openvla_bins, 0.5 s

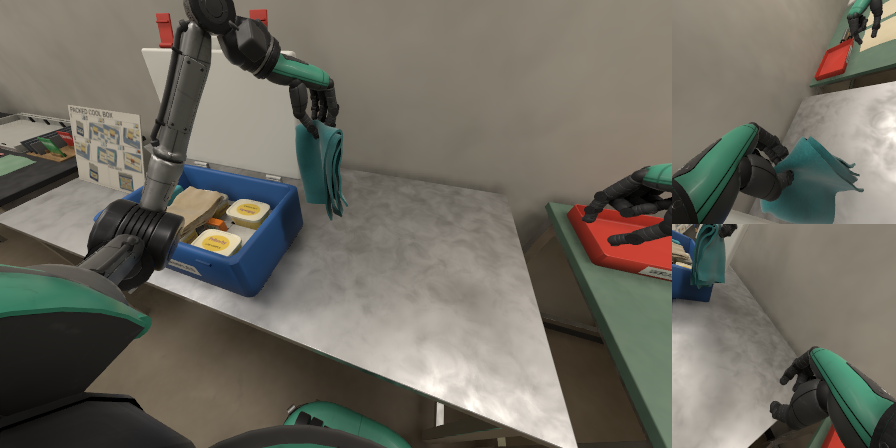R 411 4 340, -10 60 79, -26 -78 56, 14, tips 15 26 125, 15 68 126, 7 43 74, -10 40 66, -22 39 60. L -29 -182 437, 16 63 76, -87 45 -19, 6, tips 14 -37 123, 21 -59 125, 4 -58 125, -13 -53 122, -28 -54 109. Base. Head 20 40. Camera 1343, -3 -71 -70

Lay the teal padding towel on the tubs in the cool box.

128 128 128 128 128 128 38 128 128 128 128 128 128 128 128 128 128 128 128 128 128 128 80 118 136 124 105 98 0 128 128 128 128 128 128 128 128 128 128 128 128 128 128 128 128 128 128 128 128
